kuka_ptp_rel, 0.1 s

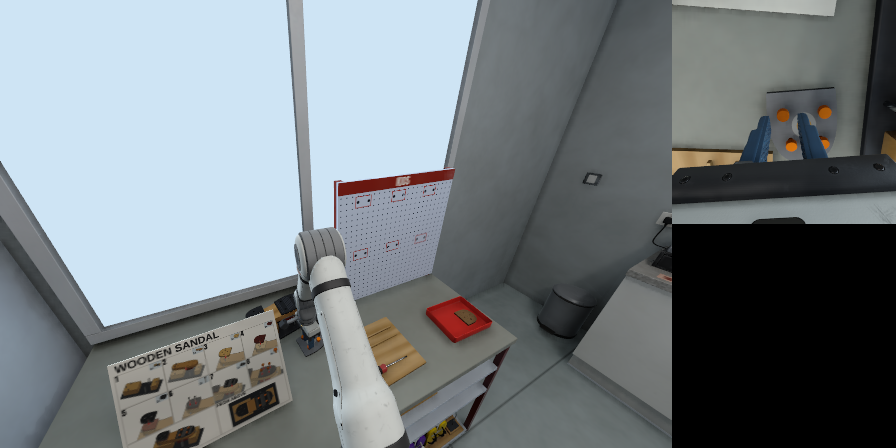R joints 4 49 103 0 28 -105, 593 -41 51, 1 0 -100, 98 18 1, 30. Torso joints 560. Base. Camera 7 112 843, 82 -38 -43, -42 -91 0

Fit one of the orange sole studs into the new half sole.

PTP_REL {A1 0.02, A2 0.57, A3 -0.06, A4 0.00, A5 -0.54, A6 -0.02}
